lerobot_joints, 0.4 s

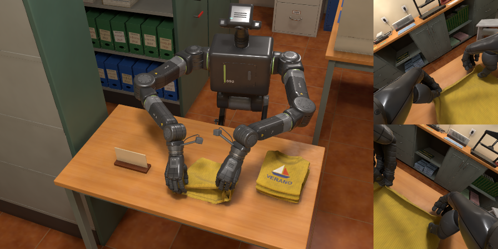R joints 100 33 -99 77 72 -52 60, 669 -144 44, -4 23 -97, 100 -6 -5, 30, tips 14 24 124, 22 69 126, 4 69 126, -12 69 122, -28 71 109. L joints 93 13 -77 60 71 -63 37, 679 0 91, -11 -21 -97, -97 25 5, 0, tips 14 -45 124, 22 -51 126, 4 -51 126, -12 -47 121, -28 -49 110. Torso joints 196. Base. Camera 1717 157 1260, -75 -20 -64, -22 98 -5
{"right_j1.pos": 100.1, "right_j2.pos": 33.3, "right_j3.pos": -99.0, "right_j4.pos": 76.7, "right_j5.pos": 72.2, "right_j6.pos": -52.1, "right_j7.pos": 59.9, "right_grip.pos": 32, "right_thumb_x.pos": 14.0, "right_thumb_y.pos": 23.8, "right_thumb_z.pos": 123.5, "right_index_x.pos": 22.0, "right_index_y.pos": 69.5, "right_index_z.pos": 125.6, "right_middle_x.pos": 3.8, "right_middle_y.pos": 68.6, "right_middle_z.pos": 125.7, "right_ring_x.pos": -12.5, "right_ring_y.pos": 69.0, "right_ring_z.pos": 122.0, "right_little_x.pos": -28.0, "right_little_y.pos": 71.2, "right_little_z.pos": 109.5, "left_j1.pos": 93.4, "left_j2.pos": 13.5, "left_j3.pos": -76.8, "left_j4.pos": 60.0, "left_j5.pos": 71.3, "left_j6.pos": -62.8, "left_j7.pos": 37.3, "left_grip.pos": 0, "left_thumb_x.pos": 13.7, "left_thumb_y.pos": -45.3, "left_thumb_z.pos": 124.3, "left_index_x.pos": 22.1, "left_index_y.pos": -50.6, "left_index_z.pos": 125.7, "left_middle_x.pos": 4.1, "left_middle_y.pos": -50.6, "left_middle_z.pos": 125.8, "left_ring_x.pos": -12.3, "left_ring_y.pos": -46.8, "left_ring_z.pos": 121.4, "left_little_x.pos": -27.9, "left_little_y.pos": -49.1, "left_little_z.pos": 109.6, "t1.pos": 196.5, "forward.pos": 0.0, "left.pos": 0.0, "turn_left.pos": 0.0}

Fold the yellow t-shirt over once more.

{"right_j1.pos": 98.1, "right_j2.pos": 33.0, "right_j3.pos": -99.3, "right_j4.pos": 76.3, "right_j5.pos": 70.3, "right_j6.pos": -50.5, "right_j7.pos": 60.8, "right_grip.pos": 30, "right_thumb_x.pos": 14.9, "right_thumb_y.pos": 24.7, "right_thumb_z.pos": 124.5, "right_index_x.pos": 21.2, "right_index_y.pos": 69.7, "right_index_z.pos": 125.3, "right_middle_x.pos": 3.8, "right_middle_y.pos": 68.6, "right_middle_z.pos": 125.0, "right_ring_x.pos": -12.4, "right_ring_y.pos": 69.2, "right_ring_z.pos": 122.0, "right_little_x.pos": -27.9, "right_little_y.pos": 71.4, "right_little_z.pos": 109.5, "left_j1.pos": 93.4, "left_j2.pos": 13.5, "left_j3.pos": -76.8, "left_j4.pos": 60.0, "left_j5.pos": 71.3, "left_j6.pos": -62.8, "left_j7.pos": 37.3, "left_grip.pos": 0, "left_thumb_x.pos": 18.1, "left_thumb_y.pos": -66.6, "left_thumb_z.pos": 114.7, "left_index_x.pos": 19.7, "left_index_y.pos": -37.1, "left_index_z.pos": 120.2, "left_middle_x.pos": 4.9, "left_middle_y.pos": -44.1, "left_middle_z.pos": 122.2, "left_ring_x.pos": -12.3, "left_ring_y.pos": -46.7, "left_ring_z.pos": 121.4, "left_little_x.pos": -27.8, "left_little_y.pos": -49.4, "left_little_z.pos": 109.5, "t1.pos": 196.5, "forward.pos": 0.0, "left.pos": 0.0, "turn_left.pos": 0.0}
